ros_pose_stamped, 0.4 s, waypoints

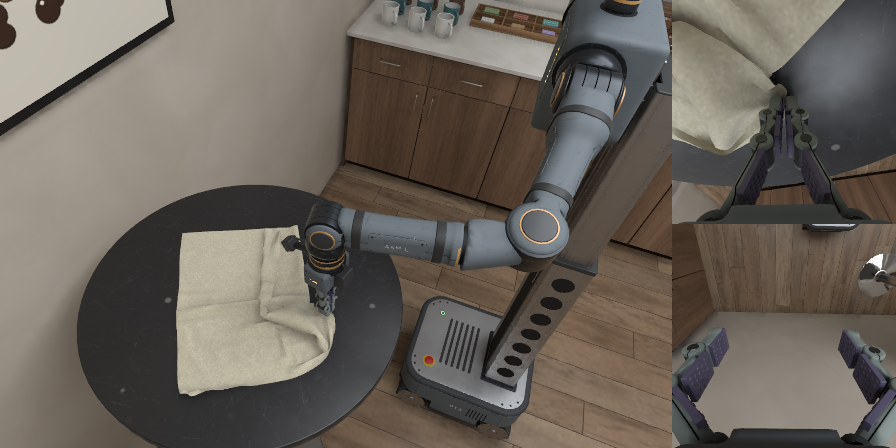R 402 -337 1417, 0 0 -100, 0 100 0, 106. L 404 580 1099, -4 0 -100, -23 -97 0, 1. Camera 223 1088 1908, 22 -65 -73, -93 -38 5
right_pose: {position: {x: 0.4019, y: -0.3370, z: 1.4172}, orientation: {x: 0.000, y: -1.000, z: 0.000, w: 0.001}}
right_gripper: {position: 0.1059}
left_pose: {position: {x: 0.4041, y: 0.5797, z: 1.0987}, orientation: {x: 0.993, y: -0.115, z: -0.020, w: 0.000}}
left_gripper: {position: 0.0014}

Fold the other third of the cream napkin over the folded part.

right_pose: {position: {x: 0.4025, y: -0.3363, z: 1.4173}, orientation: {x: 0.000, y: -1.000, z: 0.001, w: 0.000}}
right_gripper: {position: 0.1060}
left_pose: {position: {x: 0.4043, y: 0.5983, z: 1.1393}, orientation: {x: 0.990, y: -0.129, z: -0.022, w: 0.042}}
left_gripper: {position: 0.0000}
